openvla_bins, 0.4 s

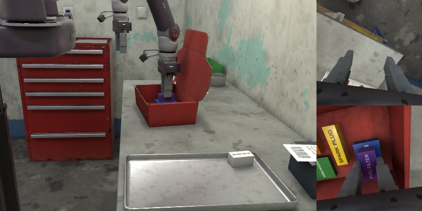R 31 -48 1082, -2 95 32, -24 -31 92, 29. L -164 -250 1279, -2 94 33, -38 -31 87, 60. Base. Camera 358, 3 -95 -32

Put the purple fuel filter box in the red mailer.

128 129 128 128 128 128 115 128 128 128 128 128 128 163 128 128 128
